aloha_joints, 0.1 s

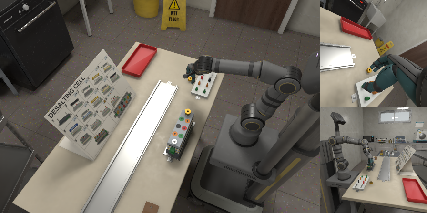R joints -10 -19 -7 119 -37 64 70, 389 -72 137, 0 1 -100, 57 -82 0, 42, tips 13 12 104, 20 67 105, 6 66 105. Torso joints 386. Base. Camera 189 754 1033, 24 -54 -80, -92 -40 0
[-0.167, -0.336, -0.115, 2.080, -0.645, 1.110, 1.227, 0.52, 0.013, 0.012, 0.104, 0.020, 0.067, 0.105, 0.006, 0.066, 0.105, 0.386, 0.000, 0.000, 0.000]

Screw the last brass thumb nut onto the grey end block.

[-0.110, -0.257, -0.273, 2.035, -0.631, 0.951, 1.035, 0.52, 0.013, 0.012, 0.104, 0.020, 0.067, 0.105, 0.006, 0.067, 0.105, 0.386, 0.000, 0.000, 0.000]
